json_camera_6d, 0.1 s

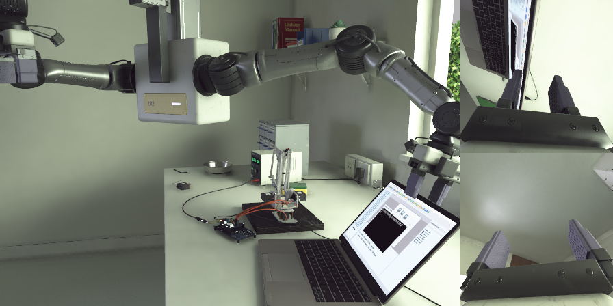R -497 -176 858, 1 98 18, 80 10 -59, 94. L 428 93 813, -32 93 17, 95 32 4, 44. Base. Camera 1149, -1 -98 -18
{"right": {"position": [-0.497, -0.176, 0.858], "rotation": [0.595, -0.149, 0.790, 0.804, 0.095, -0.587], "gripper": 0.094}, "left": {"position": [0.428, 0.093, 0.813], "rotation": [0.020, -0.172, 0.985, 0.947, 0.319, 0.037], "gripper": 0.044}, "base": [0.000, 0.000, 0.000]}

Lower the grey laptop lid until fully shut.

{"right": {"position": [-0.497, -0.176, 0.859], "rotation": [0.595, -0.149, 0.790, 0.804, 0.095, -0.587], "gripper": 0.094}, "left": {"position": [0.431, 0.094, 0.813], "rotation": [0.020, -0.172, 0.985, 0.944, 0.327, 0.038], "gripper": 0.044}, "base": [0.000, 0.000, 0.000]}
